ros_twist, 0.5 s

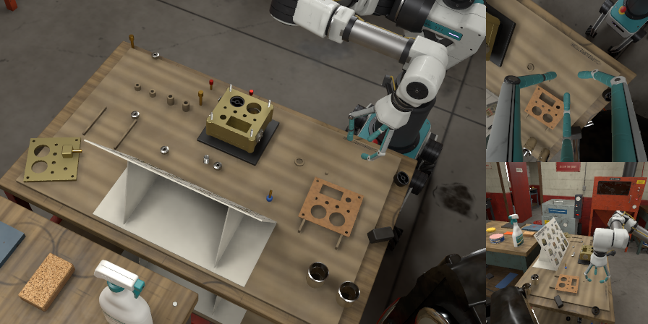R 530 -38 109, 1 -23 -97, -14 96 -23, 52, tips 0 -32 199, 28 16 199, -28 16 199. Base. Camera 1451 65 1250, -51 -24 -83, -51 86 7

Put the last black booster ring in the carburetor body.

twist: {linear: {x: -0.031, y: 0.186, z: -0.069}, angular: {x: -0.13, y: -0.08, z: -0.25}}
gripper: {position: 0.055}
thumb: {thumb_x: 0.000, thumb_y: -0.006, thumb_z: 0.000}
index: {index_x: 0.003, index_y: 0.002, index_z: 0.000}
middle: {middle_x: -0.004, middle_y: 0.004, middle_z: 0.000}
cmd_vel: {linear: {x: 0.000, y: 0.000}, angular: {z: 0.000}}
